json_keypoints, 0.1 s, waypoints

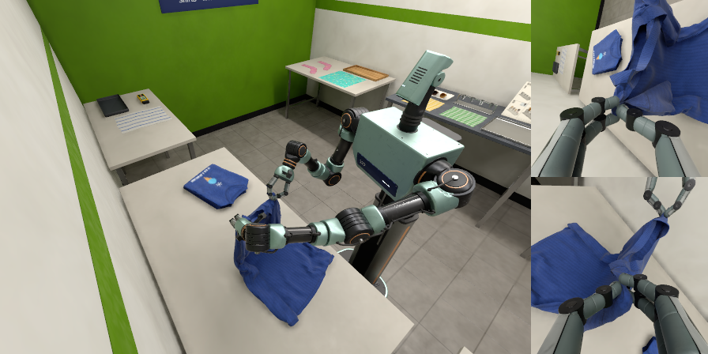R 507 -152 1120, 62 40 -67, 78 -41 47, 0, tips 0 -5 142, 12 7 144, -12 8 144. L 698 -41 1148, 6 -74 -67, -38 60 -71, 0, tips 0 4 141, 12 -8 145, -12 -6 144. Base. Camera 810 518 1895, -27 -69 -67, -93 37 0
{"right": {"points": [432.5, -200.8, 1200.4, 498.9, -148.3, 1114.8, 514.5, -156.4, 1124.2], "thumb": [0.0, -4.7, 141.7], "index": [11.5, 7.1, 144.3], "middle": [-11.5, 7.9, 144.4]}, "left": {"points": [690.4, 48.0, 1227.5, 694.2, -35.2, 1140.5, 701.7, -47.2, 1154.6], "thumb": [0.0, 4.1, 141.3], "index": [11.5, -7.9, 144.9], "middle": [-11.5, -6.2, 144.1]}, "base": [0.0, 0.0, 0.000]}

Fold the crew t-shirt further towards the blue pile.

{"right": {"points": [430.6, -197.1, 1201.7, 497.1, -144.6, 1116.1, 512.8, -152.7, 1125.6], "thumb": [0.0, 15.2, 129.4], "index": [11.5, -10.6, 135.8], "middle": [-11.5, -8.8, 136.1]}, "left": {"points": [687.6, 52.1, 1228.8, 691.2, -31.5, 1142.2, 698.6, -43.5, 1156.4], "thumb": [0.0, -15.1, 129.4], "index": [11.5, 10.7, 135.7], "middle": [-11.5, 10.1, 135.7]}, "base": [-1.9, 1.8, 0.001]}
